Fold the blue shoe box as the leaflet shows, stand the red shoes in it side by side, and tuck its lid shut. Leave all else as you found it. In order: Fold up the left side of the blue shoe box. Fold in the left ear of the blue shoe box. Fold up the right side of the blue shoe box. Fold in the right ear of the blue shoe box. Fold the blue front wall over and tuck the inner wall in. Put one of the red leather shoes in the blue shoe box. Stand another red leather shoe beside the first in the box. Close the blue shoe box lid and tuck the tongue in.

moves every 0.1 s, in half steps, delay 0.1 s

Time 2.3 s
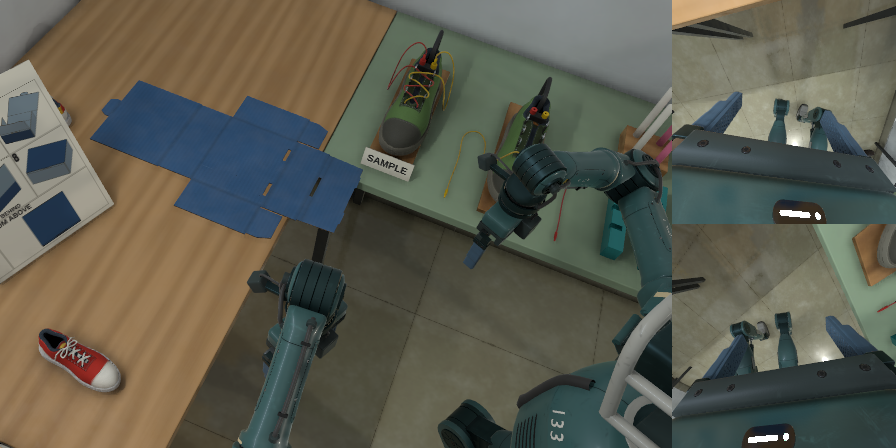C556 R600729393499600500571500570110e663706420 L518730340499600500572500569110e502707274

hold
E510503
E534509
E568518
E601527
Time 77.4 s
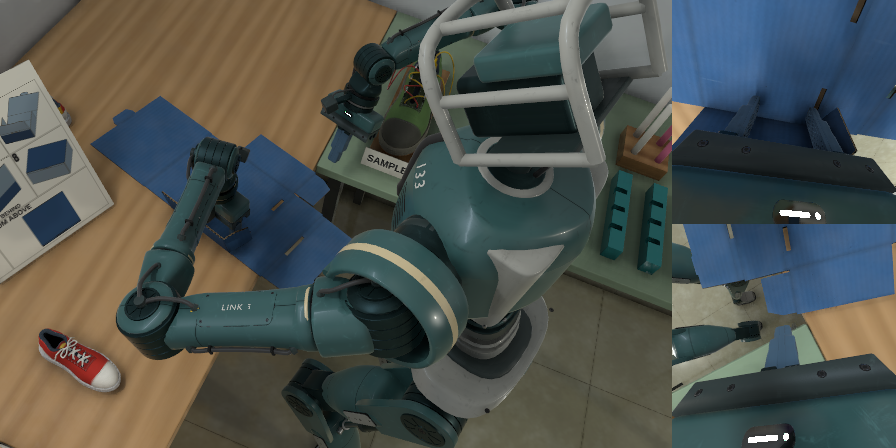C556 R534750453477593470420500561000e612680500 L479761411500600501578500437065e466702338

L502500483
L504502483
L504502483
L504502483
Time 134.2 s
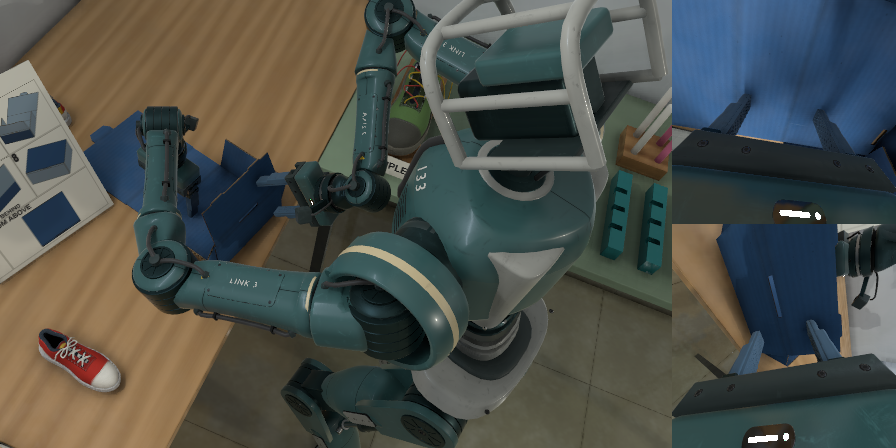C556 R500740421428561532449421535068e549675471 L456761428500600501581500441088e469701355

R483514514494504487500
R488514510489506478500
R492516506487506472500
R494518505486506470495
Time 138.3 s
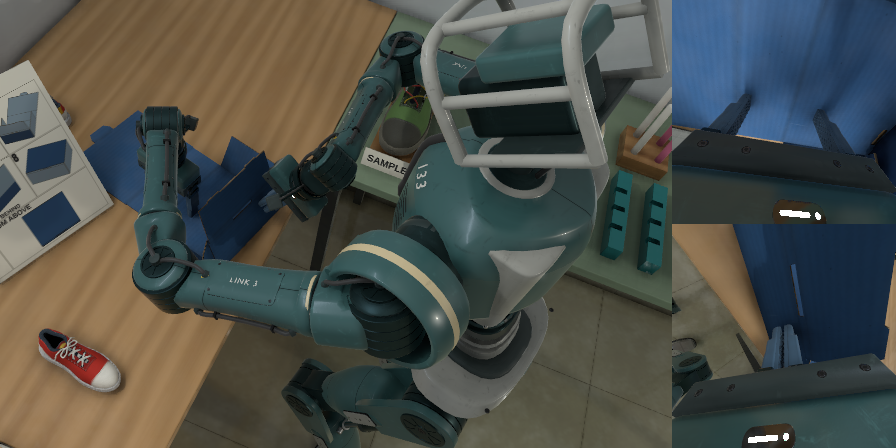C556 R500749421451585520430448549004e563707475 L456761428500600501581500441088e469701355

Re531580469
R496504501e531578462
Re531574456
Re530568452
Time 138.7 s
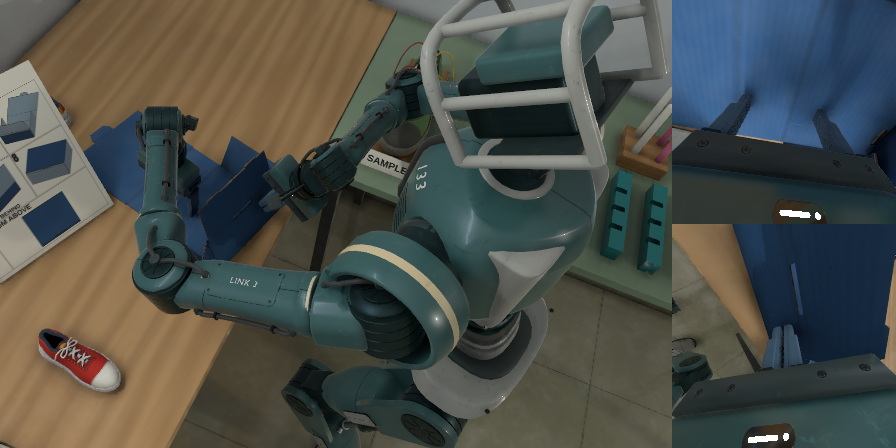C556 R500749422451585520430448549003e570723468 L456761428500600501581500441088e469701355

Re531564446
Re529560440
Re529556435
Re527552432
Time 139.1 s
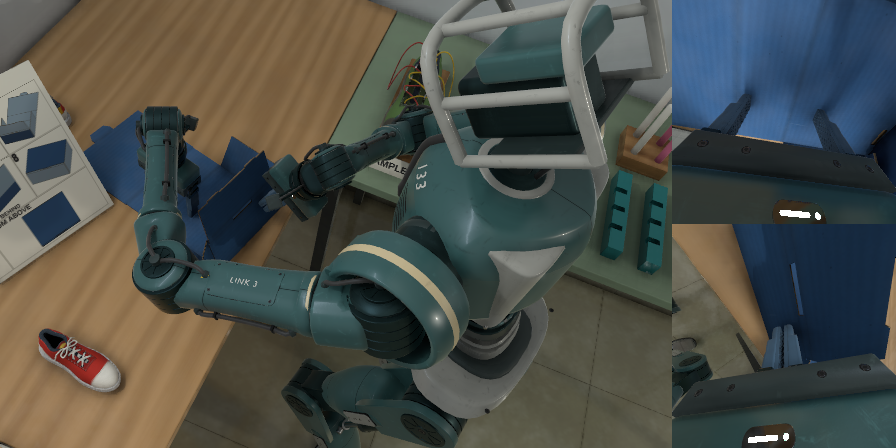C556 R500749422451585521430448549003e576736455 L456761428500600501581500441088e469701355

R497502500501498504495e529542440
R502500499506496516500
R505500496510494525500
R508500494514494530500
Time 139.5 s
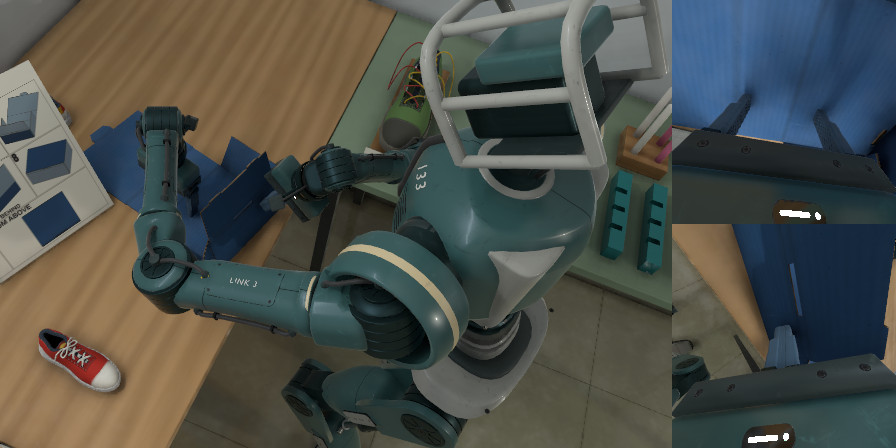C556 R501749421445580522433442546000e583742450 L456761428500600501581500441088e469701355

R508500491514494530500
R510500490513492528500
R511500491508492525500
R511502501499490514500
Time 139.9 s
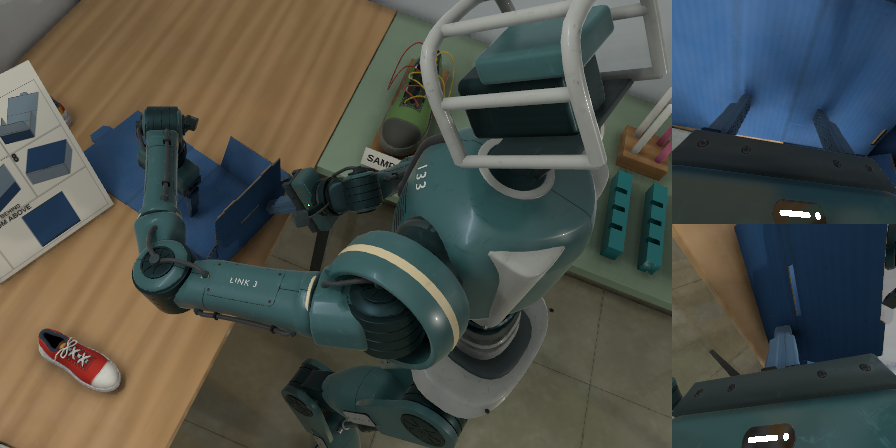C556 R503748419428564526446424537000e592743454 L456761428500600501581500441088e469701355

R510504510493488504500
R512504518488488502500
R517504520487486503500
R518502522485484504500
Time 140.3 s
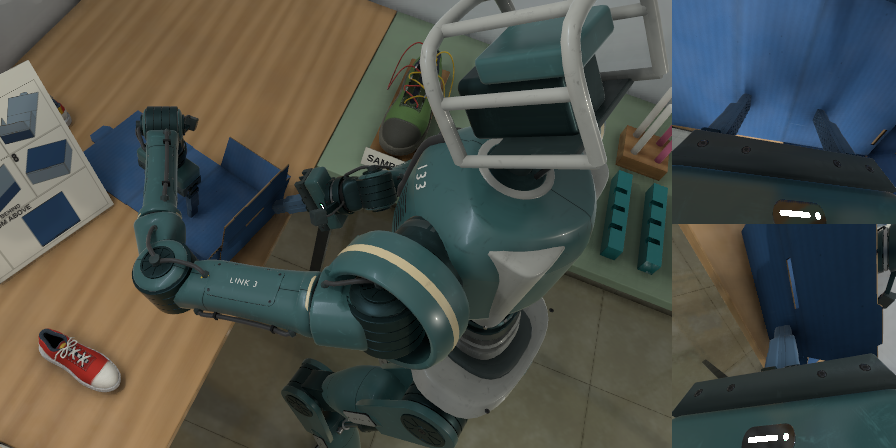C556 R507748421423562516447424536000e601741461 L456761428500600501581500441088e469701355

R518502519485482504500
R517506514484482503500
R515508511482484500500
R509506508480486498500
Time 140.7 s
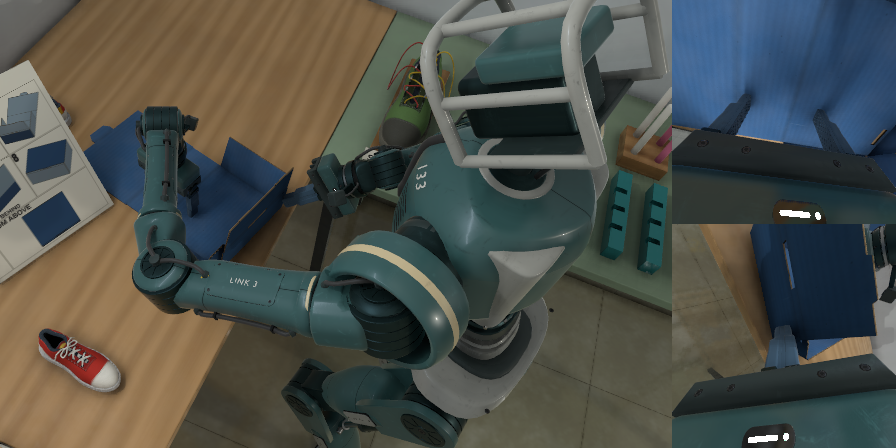C556 R511749425420561499444427538000e612736471 L456761428500600501581500441088e469701355

R507506505480488498500
R510510502479488494500
R515510503478492489500
R523506512479496481500
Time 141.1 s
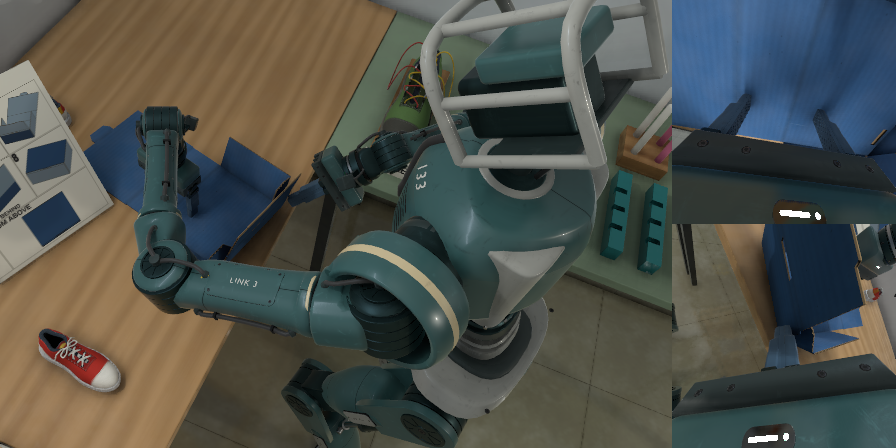C556 R513750425423562483438435543000e617730477 L456761428500600501581500441088e469701355

R528502521480498475500
R529498526478498474500
R526498528478498474500
R522500533480498472500
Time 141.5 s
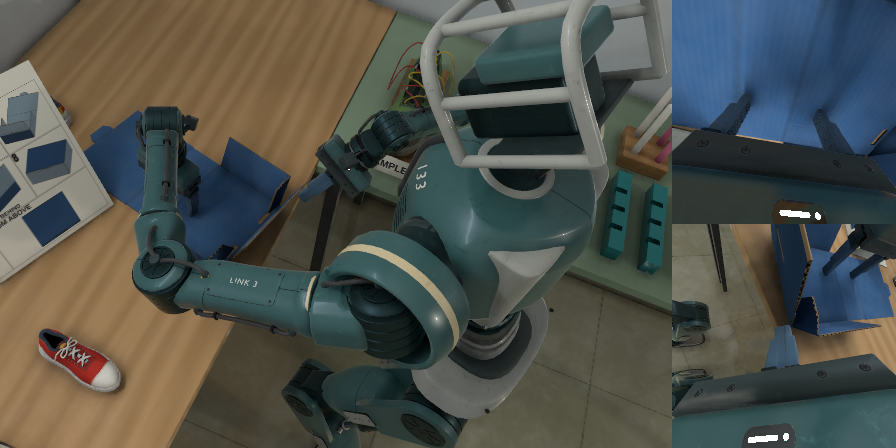C556 R519750429435570472427453551000e619722484 L456761428500600501581500441088e469701355

R516500541480500472500
R507500546480500472500
R495500551480500472500
R483500545482500476500
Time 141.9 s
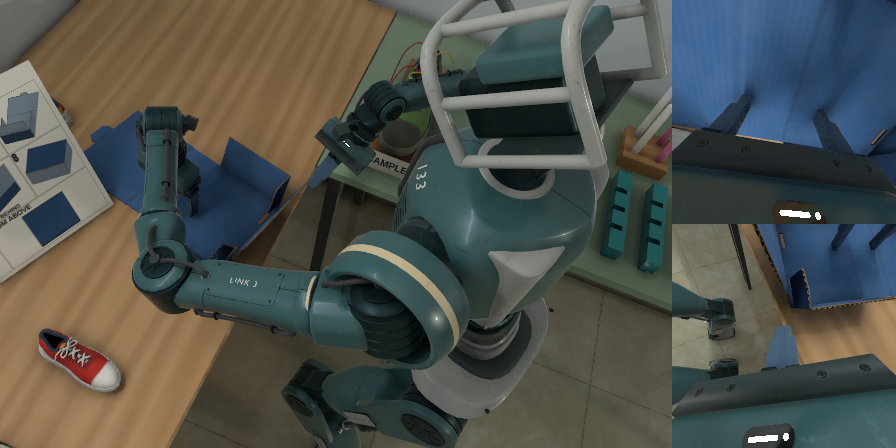C556 R522750438450577461420476555000e618715489 L456761428500600501581500441088e469701355

R470502535485500479500
R458506524490500482500
R449510516493500485500
R440514508496500485500
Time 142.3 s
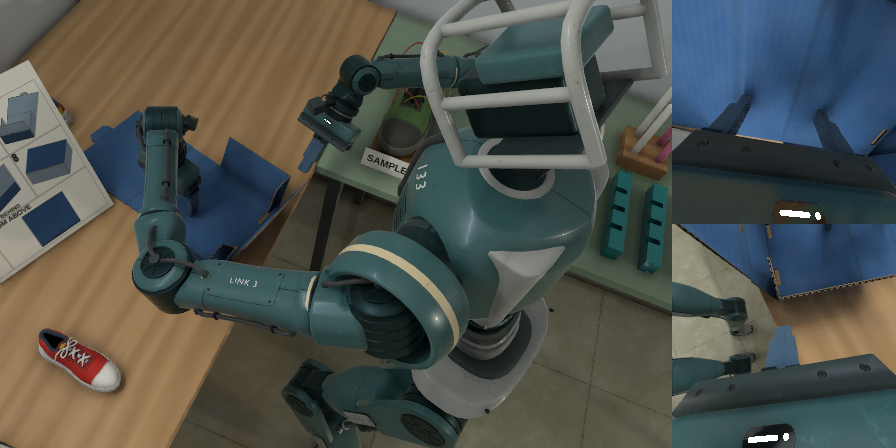C556 R516750445461580453418494557000e607715489 L456761428500600501581500441088e469701355

R439514504497502487500
R460510499
R487504500499500498500
hold
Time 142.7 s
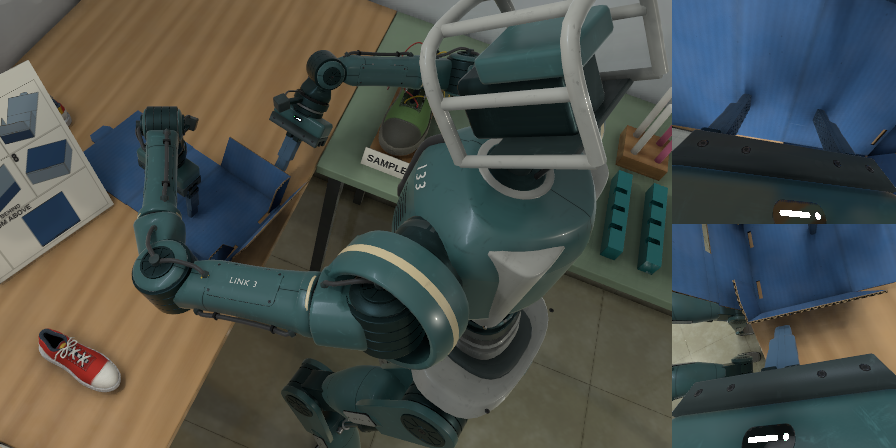C556 R506752445467581452418501557000e597716487 L456761428500600501581500441088e469701355

hold
hold
Re498472517
Re496448529
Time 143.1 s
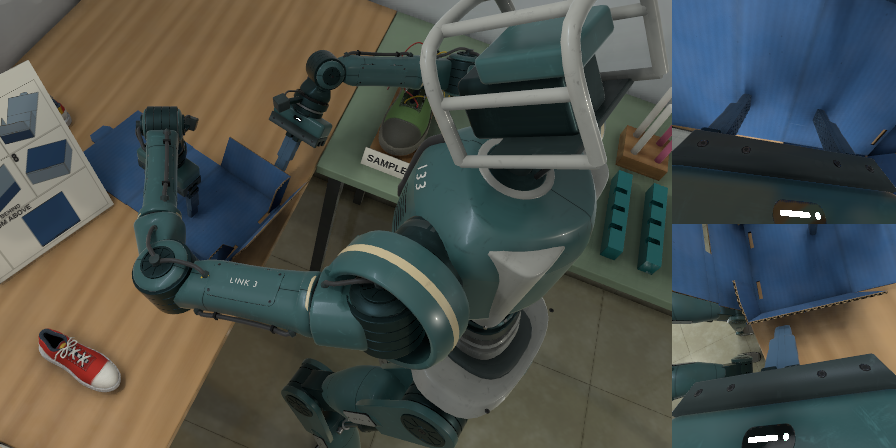C556 R506752445467581451418501557000e597714488 L456761428500600501581500441088e469701355

R497502503e494438531
Re492442525
Re491442523
Re488442520
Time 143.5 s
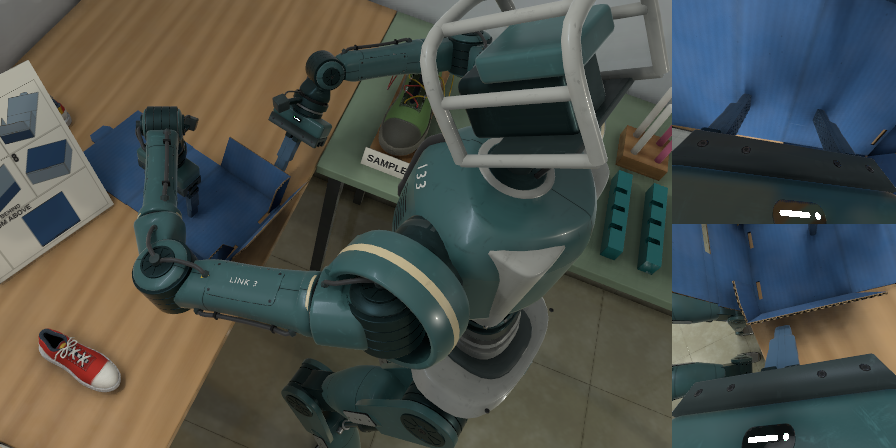C556 R506752445467581452418500557000e595701494 L456761428500600501581500441088e469701355

Re486440517
Re485442513
Re482442510
Re479442507
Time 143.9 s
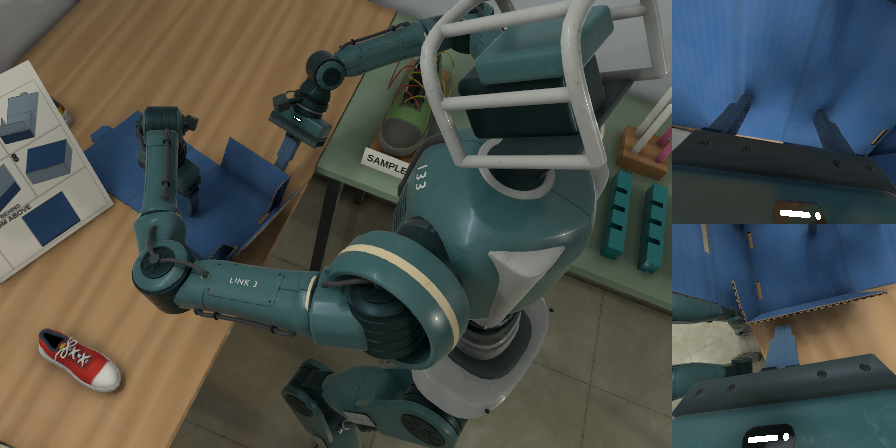C556 R506752445467581452418500557000e592689497 L456761428500600501581500441088e469701355

Re480444504
Re480444501
Re477444498
Re476450496
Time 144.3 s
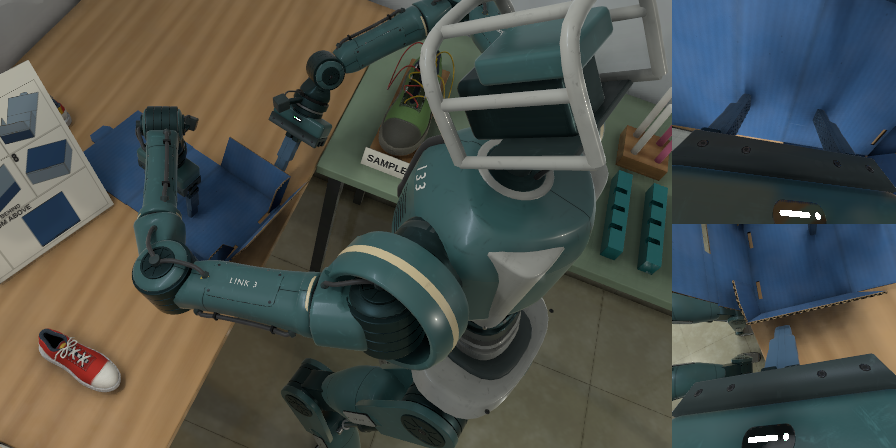C556 R506752445467581452418500557000e588677497 L456761428500600501581500441088e469701355

hold
R497502503
L500530497
hold
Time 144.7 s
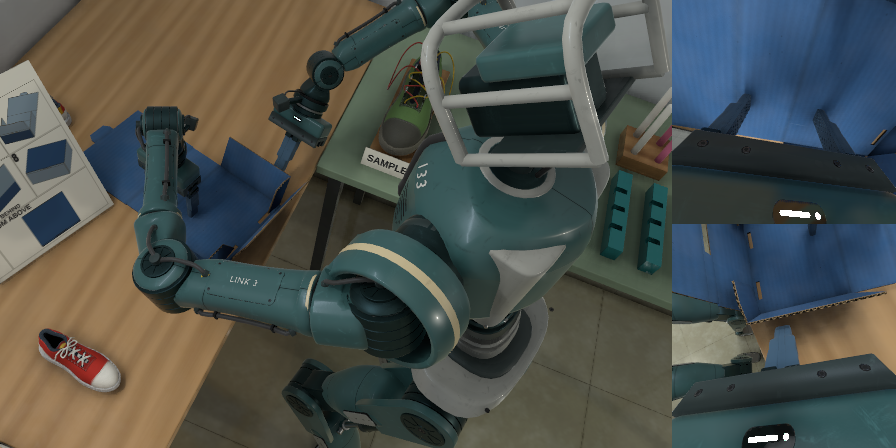C556 R506752445467581452418500557000e586674497 L456761428500600501581500441088e469700355

hold
R490498498503500497500
R484494493505500496500
R483492488505500496500
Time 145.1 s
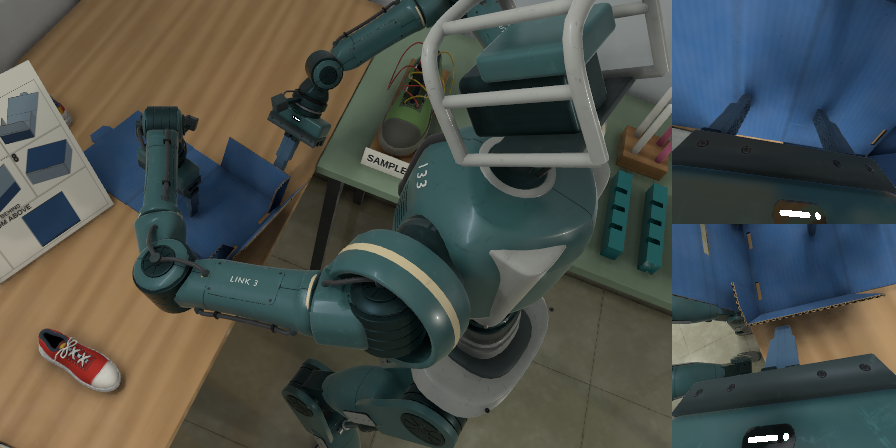C556 R505751444468582453418500557000e584672496 L456761428500600501581500441088e469700355

R487494487
R487494485e484484493
R486494483
R486496486
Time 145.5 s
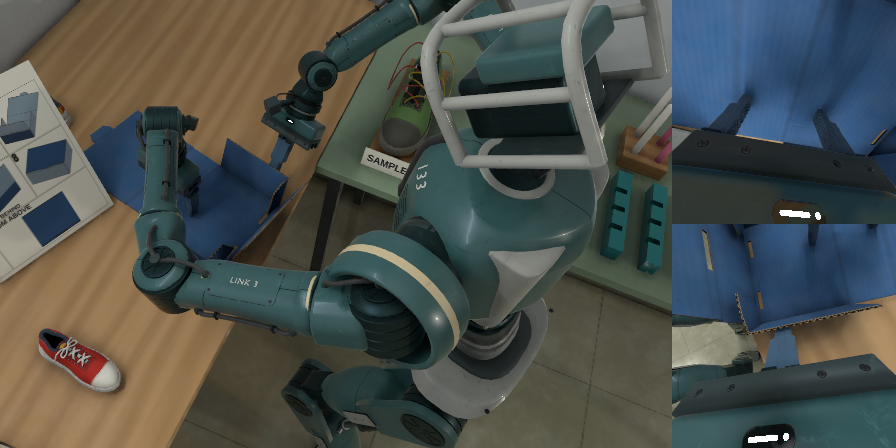C556 R503750441468583454418500557000e580670494 L456761428500600501581500441088e469701355

R486498486 L500528497
R488500489
R491500492
hold
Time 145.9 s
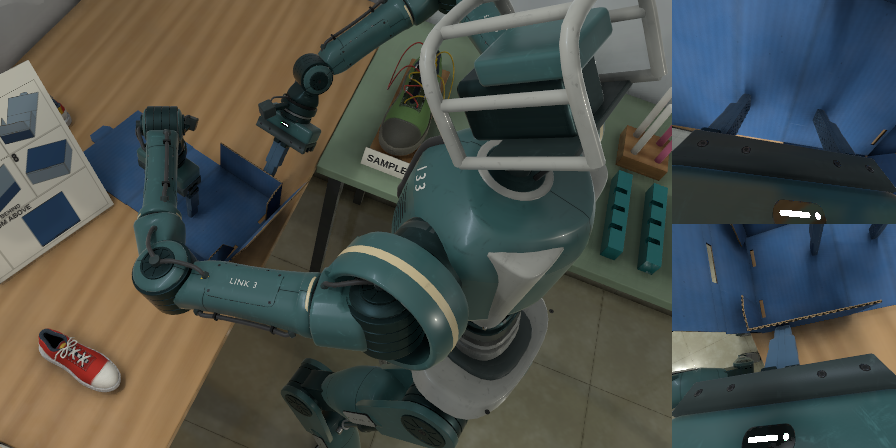C556 R501749439468583454418500557000e578669493 L456761428500600501581500441088e469701355

hold
R499504506
R503504510
R506506513
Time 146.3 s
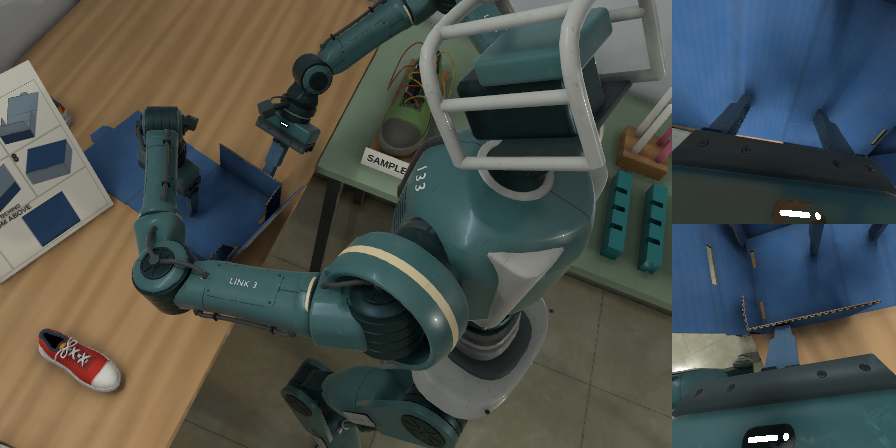C556 R501749439468583454418500557000e579669494 L456761428500600501581500441088e469701355

R509506514
R510508515
R509508514
R504506507
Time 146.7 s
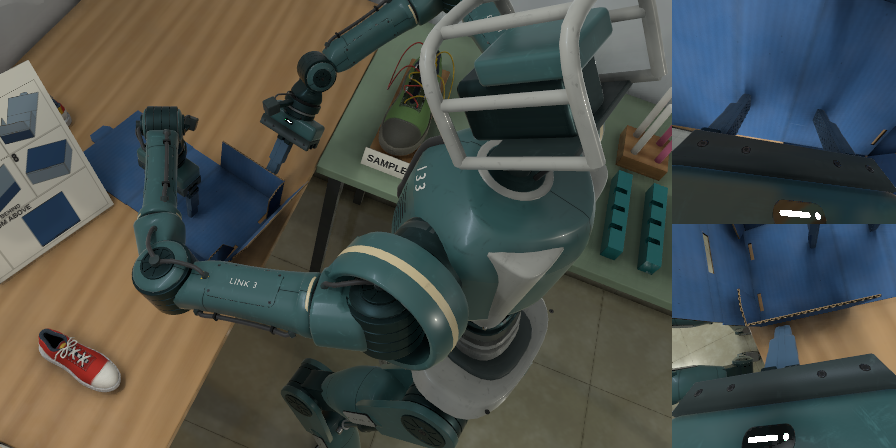C556 R503750442468583454418500557000e581670495 L456761428500600501581500441088e469701355

hold
hold
R511486504503500497500 L499492496500508500503
R524472504507500496500 L498460491500516500495
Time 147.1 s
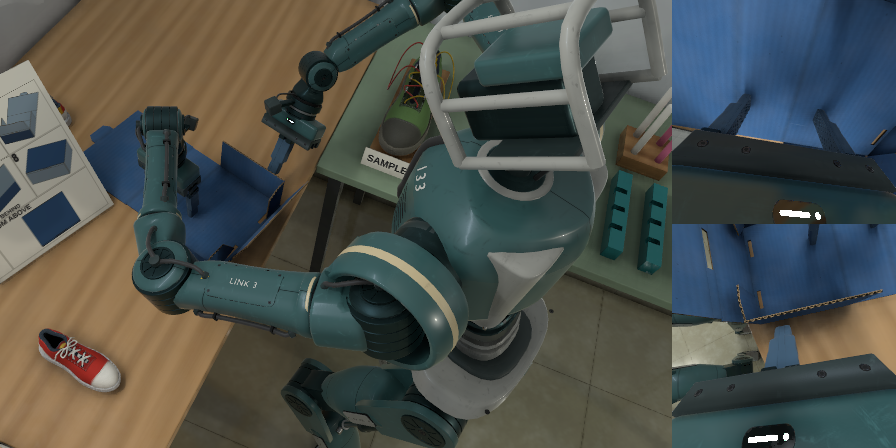C556 R504749442469583455418500557000e582669495 L456761428500600500580500440089e468701355

R530462499510500497500e512446498 L497438490501526502500
R531464493512500495500 L500440487500532500494
R528468493512500495500 L497452487500536500500
R526474491509500495500 L496464483500536500497
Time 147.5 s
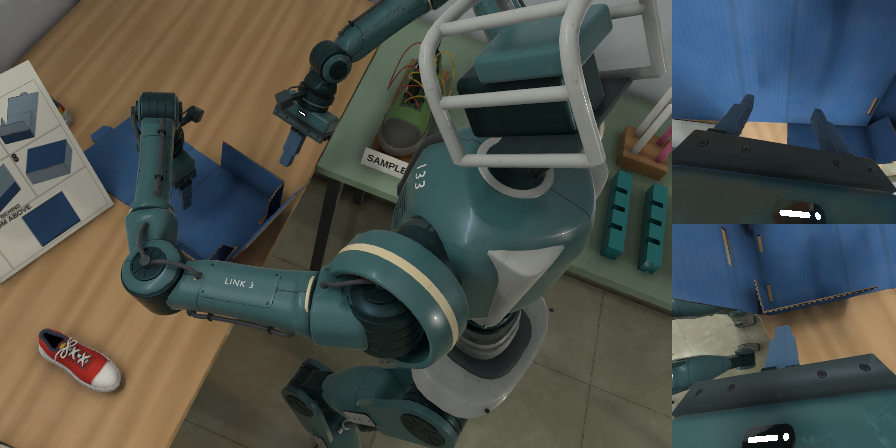C556 R511742442471588462418498557000e585658495 L455749425500600500565500424081e466695352

R524472485509500495500 L496468483500536500500
R525472480511500494500 L496474480500536500500
R524472475512500493500 L495486481500538500500
R525472474512500493500 L492494481500538500497
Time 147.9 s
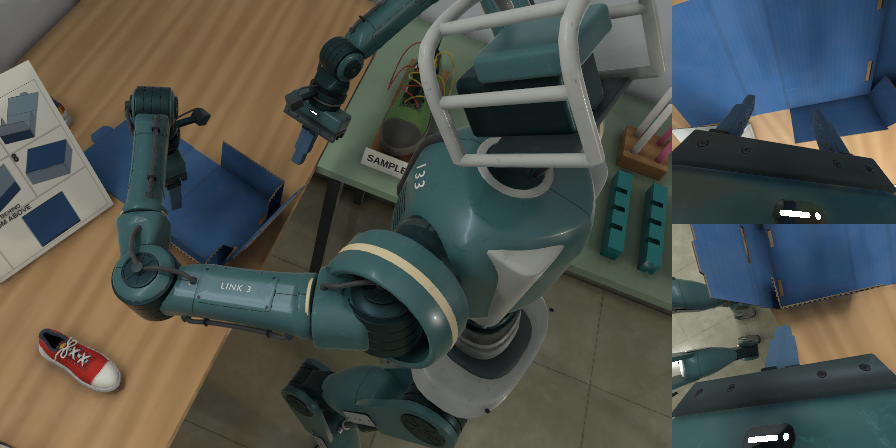C556 R516735438474591469418497557000e585650492 L454743421500600501542501409078e464692347

R530474470511500494500e491450476 L493498482500536500507
R533476468511500494500 L493498482500536500500
R535478466512502493500 L492498481500536500500
R530482467512502493500 L492500481500536500500e494490484
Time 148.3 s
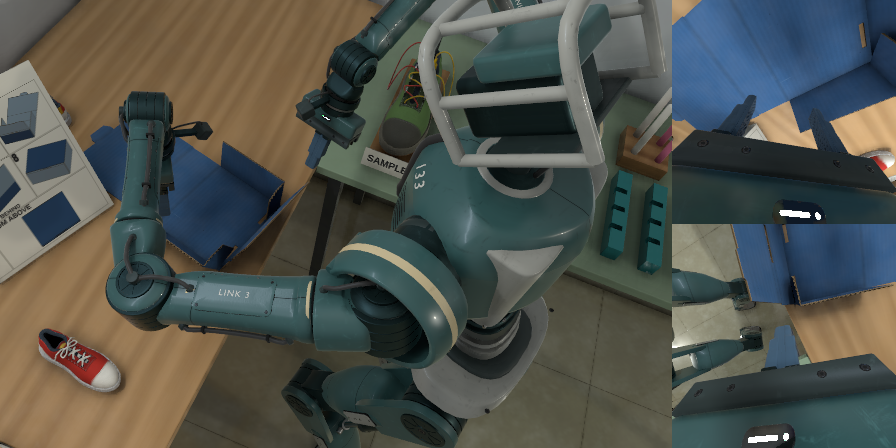C556 R523730432478595477418495558000e583640487 L452743418500600501516501401075e463692343

R527486470512500493500 L492500481500536500500
R525490474511500494500 L492500481500536500496
R522494477511500494500 L491500479500536500500
R515496480511500494500 L492502481500536500496
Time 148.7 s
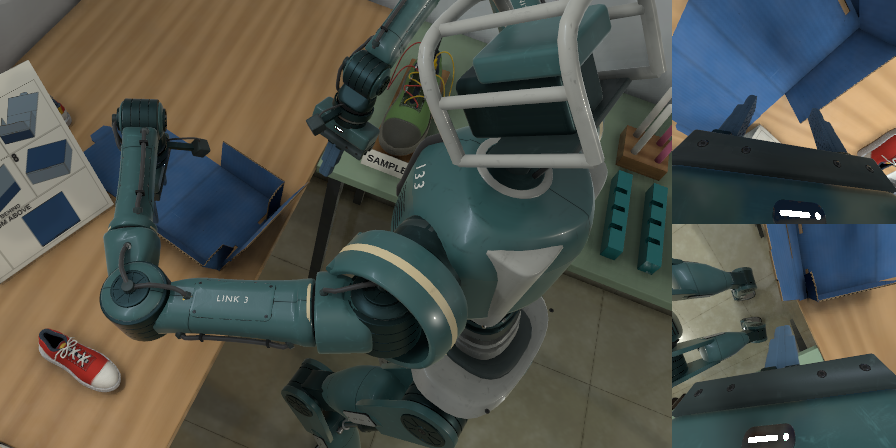C556 R528727426482597485418494558000e579633481 L451743414500600501489501401071e463690339

R508500478509500492500 L493502482499536498500
R502502475508500494500 L494502484499538498500
R493504469508500494500e460486461 L496502485498536501500
R488506466508500494500 L496508485500536500500
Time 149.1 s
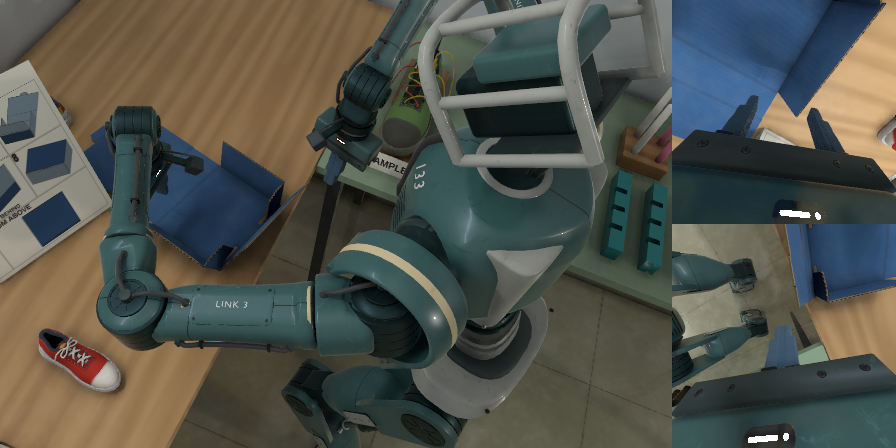C556 R529728421487599492418494557000e572630474 L449743410501600500462500407069e462690336

R479506462508500494500 L499532486500536500500
R474506459508502494500 L500556487500534500503
R470508457509502495500 L501562492500522500500
R467508457509500495500 L499556496500508500500
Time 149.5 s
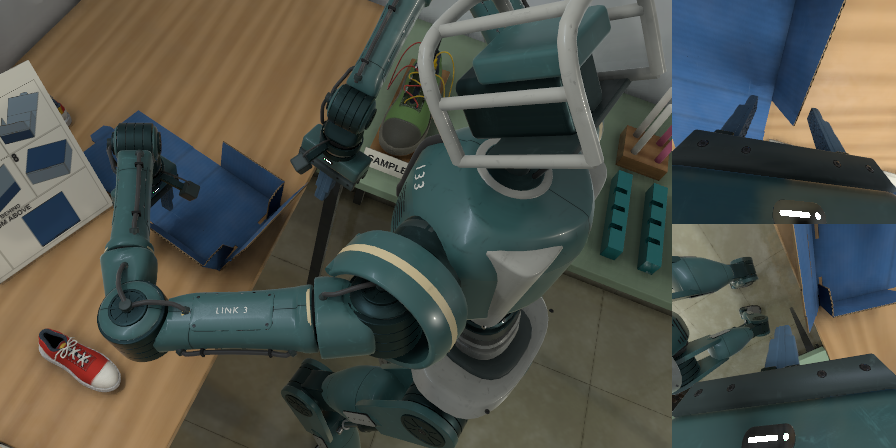C556 R524729412491600498418494558000e561630464 L449752408501600500442500418072e463693334

R462510456508500494500e447512445 L500550500500502500496e504514502
R461512459506500495500 L501544502
R476510473503500497500 L498526501
R492504491502500499500 L500510500
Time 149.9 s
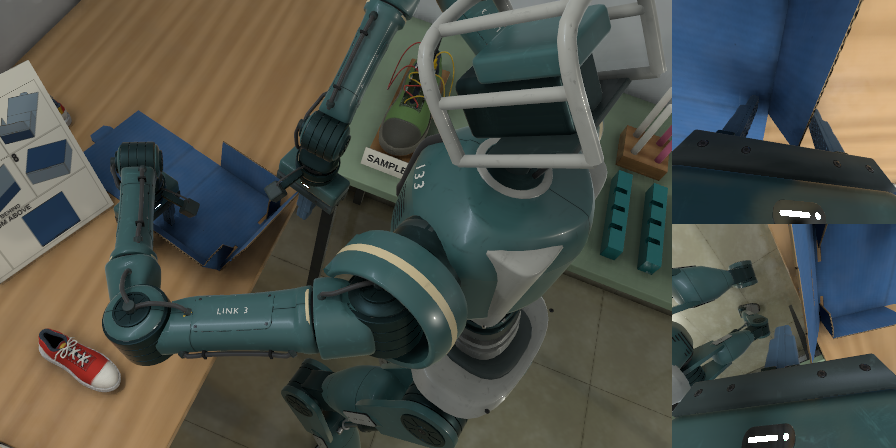C556 R517731404495600503418494557000e552633454 L449761408501600500442500419068e464696335

hold
hold
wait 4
R502498499
hold
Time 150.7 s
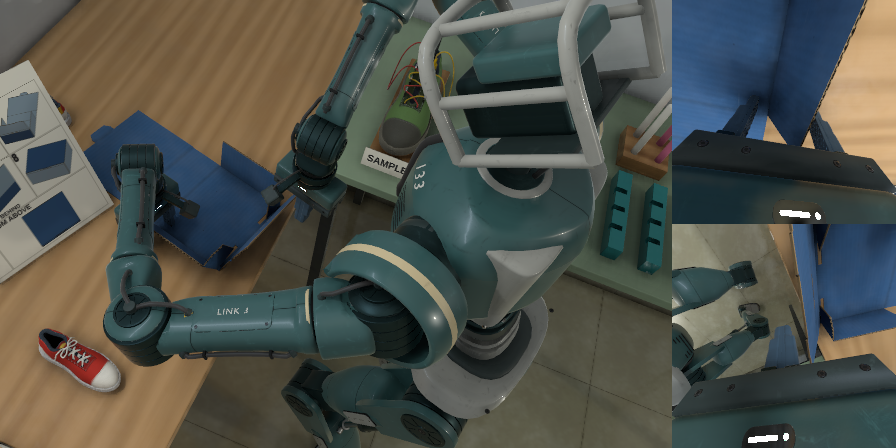C556 R517731404495600503418494557000e552633454 L449761408501600500442500419068e464696335

hold
hold
L495502494500500500493
L492504491
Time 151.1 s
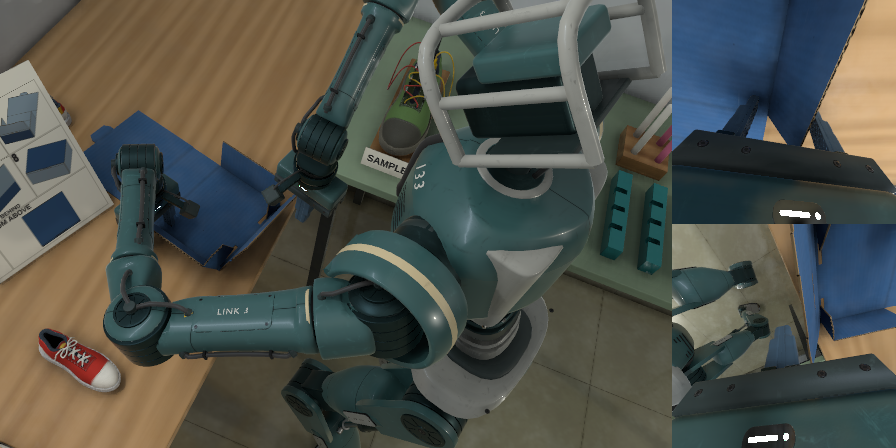C556 R517731404495600503418494557000e552633454 L449761408501600500442500419063e464696334

L495504497500500500493
L502504506
L506506511498500501493
L510506512
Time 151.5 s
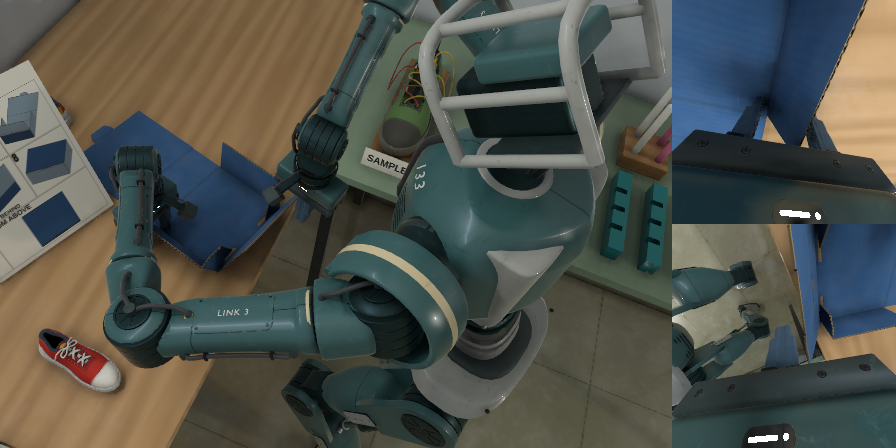C556 R517731404495600503418494557000e552633454 L449761408501600500442501419048e464696335

L509506511500500500493
L510508512500500500500
L509508511500500500493
L509508511
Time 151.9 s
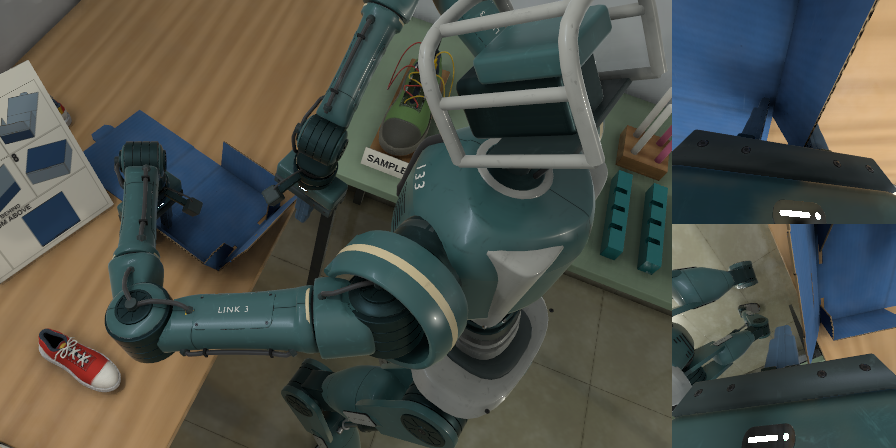C556 R517731404495600503418494557000e552633454 L451761410501600500442501419033e464697336

L506508508498500501493
R498500501 L508508509
L504508505499500498493
hold
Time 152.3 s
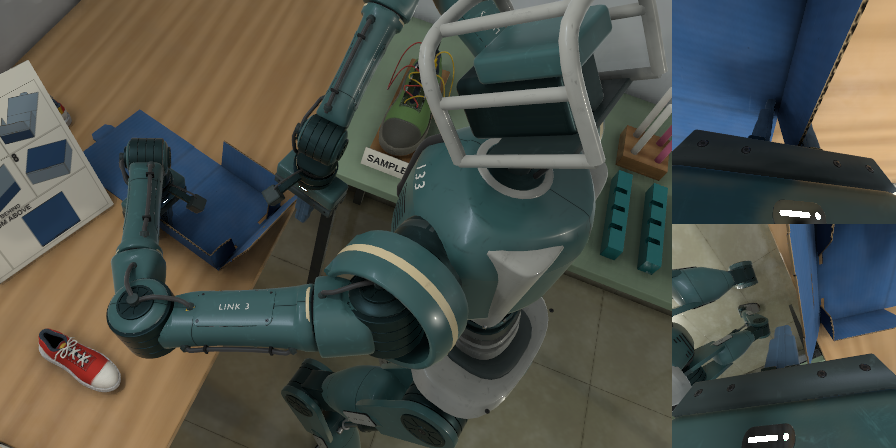C556 R517731404495600503418494557000e552633454 L452761412501600500441501419019e464697338

L499508498498500501493
hold
L499508496498500501495
hold
